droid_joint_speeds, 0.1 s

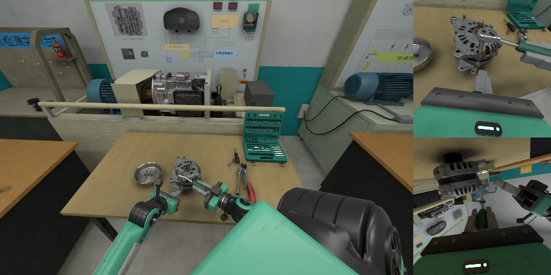R joints -35 30 0 126 -40 -4 65, 449 -303 151, 97 24 -6, -24 97 0, 21. L joints 29 2 -61 93 -150 49 -4, 507 -231 98, 32 -76 -57, -92 -39 0, 0. Torso joints 681. Camera 116 -58 735, 59 -53 -61, -67 -75 0

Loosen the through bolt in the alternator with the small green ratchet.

[0.05, 0.91, 0.26, -0.46, 0.48, 1.16, 0.36, 1.00, -0.01, 0.02, 0.01, 0.03, 0.01, 0.00, 0.00, 1.00, -0.001]
